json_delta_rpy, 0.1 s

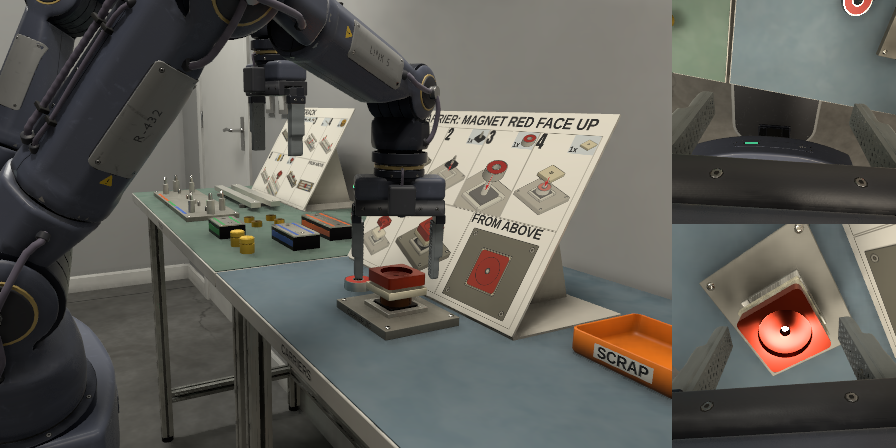R 502 -231 67, 0 0 -100, 85 -53 0, 86. L 446 -5 214, 0 0 -100, 0 -100 0, 110. Camera 36 -797 275, 54 82 -20, 84 -55 1

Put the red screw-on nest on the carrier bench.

{"right": {"position": {"x": 0.0, "y": 0.0, "z": -1.9}, "rotation": {"roll": 0.0, "pitch": 0.0, "yaw": -7.2}}}
